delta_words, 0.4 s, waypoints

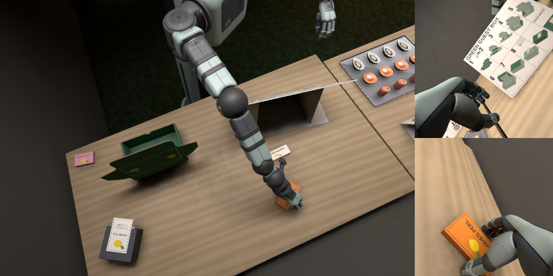R 262 933 102, 1 100 2, 82 0 -57, 72, tips 13 -3 105, 18 82 106, 3 82 105, -11 82 102. L 428 757 756, 4 97 -25, -13 26 96, 31, tips 12 -18 104, 18 -61 105, 3 -61 105, -11 -61 102. Base. Camera 1732, -6 93 36, 100 6 0

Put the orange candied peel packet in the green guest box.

R down 4 near 1 tipaway 0 close 1t500501500i500499500m500500500 L right 0t500500500i500500500m500500500r500500500 B500500500
